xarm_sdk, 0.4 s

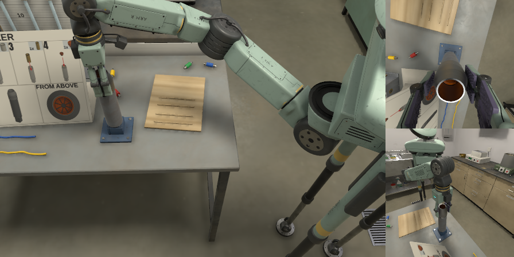R 809 138 226, 0 0 -100, -58 82 0, 57. Base. Camera 327 598 859, 24 -54 -81, -90 -43 1
arm.set_servo_cartesian([808.9, 138.4, 226.1, 179.8, -0.1, -144.9])
arm.set_gripper_position(406)
base.move(0.0, 0.0, 0.0)

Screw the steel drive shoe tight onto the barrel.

arm.set_servo_cartesian([809.0, 138.4, 226.2, 179.8, -0.1, -144.9])
arm.set_gripper_position(303)
base.move(0.0, -0.2, 0.0)
